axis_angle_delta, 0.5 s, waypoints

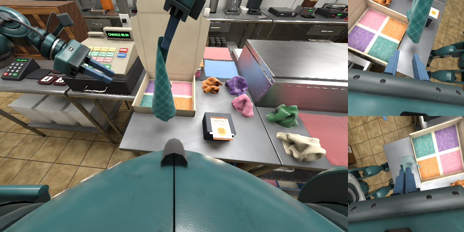R 448 20 372, 6 40 -91, 99 -16 0, 2. L 455 223 267, 10 -73 -68, -99 -12 -2, 31. Base. Head 0 52. Camera 104 0 496, 62 0 -79, 0 -100 0

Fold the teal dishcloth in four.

right position: -0.1 -0.3 0.7; rotation: -0.97 0.11 0.20 6.7; gripper: 0.0
left position: -1.5 0.2 -3.0; rotation: -0.97 -0.17 0.15 20.1
base: 0.0 0.0 0.0
head: -0.2 -0.1
